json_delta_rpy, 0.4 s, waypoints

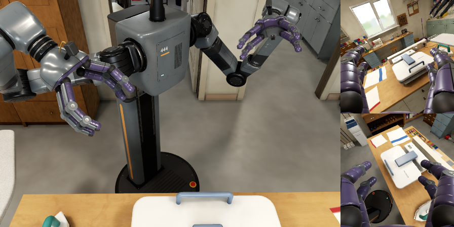R 368 -464 576, 71 28 -64, 30 -95 -9, 116, tips 22 -70 176, 22 65 176, -22 65 176, -22 -65 176. L 481 96 570, 43 -89 -12, -86 -37 -35, 151, tips 22 88 176, 22 -88 176, -22 -88 176, -22 88 176. Camera 810 -708 990, -52 54 -66, 72 70 0

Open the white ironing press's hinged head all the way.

{"right": {"position": {"x": 40.9, "y": 58.0, "z": -64.8}, "rotation": {"roll": -15.5, "pitch": 5.2, "yaw": 1.6}, "grip": 0.57, "thumb": {"thumb_x": 0.0, "thumb_y": 13.3, "thumb_z": -0.1}, "index": {"index_x": 0.0, "index_y": -19.3, "index_z": -0.1}, "middle": {"middle_x": 0.0, "middle_y": -19.3, "middle_z": -0.1}, "ring": {"ring_x": 0.0, "ring_y": 19.3, "ring_z": -0.1}}, "left": {"position": {"x": -0.2, "y": 0.1, "z": 0.2}}}
